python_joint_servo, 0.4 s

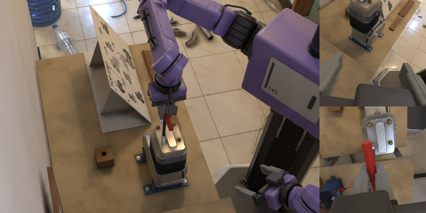R joints 130 58 71 113 74 119 -46, 434 -230 447, 0 0 -100, -85 52 0, 13. L joints 106 65 70 124 -27 -53 -47, 395 63 365, -10 -80 -59, -99 13 0, 94. Torso joints 824. Base. Camera 1100 268 1592, -47 -37 -80, -66 75 5
right.servo_j([2.269, 1.010, 1.236, 1.969, 1.299, 2.078, -0.807])
right.gripper.move(0.013)
left.servo_j([1.858, 1.128, 1.226, 2.168, -0.476, -0.926, -0.827])
left.gripper.move(0.094)
torso.move(0.824)
base.move(0.000, 0.000, 0.000)

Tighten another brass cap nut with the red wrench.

right.servo_j([2.262, 1.017, 1.249, 1.977, 1.297, 2.077, -0.626])
right.gripper.move(0.010)
left.servo_j([1.857, 1.130, 1.226, 2.168, -0.475, -0.927, -0.829])
